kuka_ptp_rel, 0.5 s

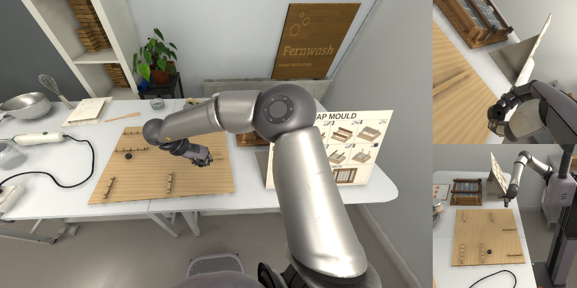R joints 128 -2 56 92 121 97 -18, 424 19 128, 0 -1 -100, 1 -100 1, 20, tips 13 23 104, 20 56 105, 5 54 105, -8 34 50. Torso joints 842. Base. Head -6 49. Camera 129 -8 562, 66 -6 -75, -10 -100 0

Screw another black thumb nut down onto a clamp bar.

PTP_REL {A1 0.14, A2 -0.12, A3 -0.02, A4 -0.07, A5 -0.14, A6 -0.10, A7 -0.17}
GRIP(5.0)
SET_ring({ring_x 0.0, ring_y 1.0, ring_z -3.6})
